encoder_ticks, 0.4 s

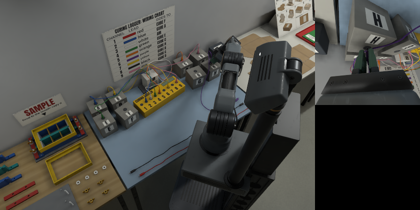R joints 86 63 55 35 63 -100, 197 -612 135, 51 -3 -86, 5 100 0, 10. Torso joints 549. Base. Camera 79 667 1242, 24 -57 -78, -94 -34 -4
3028,2764,2676,2444,2762,911,10,549,0,0,2048

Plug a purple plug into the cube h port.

3028,2771,2673,2445,2759,909,0,548,0,0,2048
